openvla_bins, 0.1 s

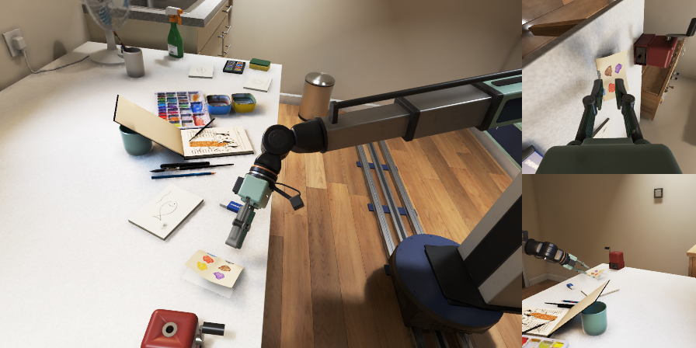R -53 138 640, -39 90 -19, -18 -28 -94, 20. Camera 564, 9 -77 -63

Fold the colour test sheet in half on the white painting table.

128 128 127 140 132 126 52
